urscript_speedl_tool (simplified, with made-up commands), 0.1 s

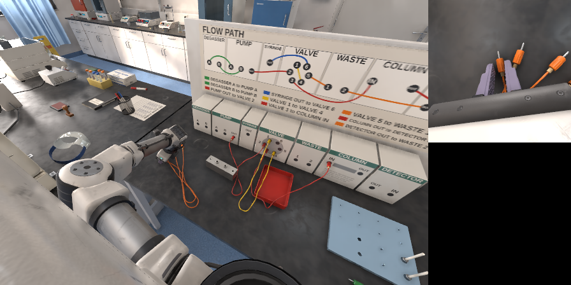R -251 642 546, -47 87 18, 36 0 93, 19. Base. Head 30 44. Camera 658, 0 69 72, 100 0 0

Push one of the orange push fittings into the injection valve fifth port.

speedl(in_tool([0.000, 0.000, 0.000, 0.00, 0.00, 0.00]), a=5)
rq_move(255)
set_base([0.000, 0.000, 0.00])
set_head([0.00, 0.00])
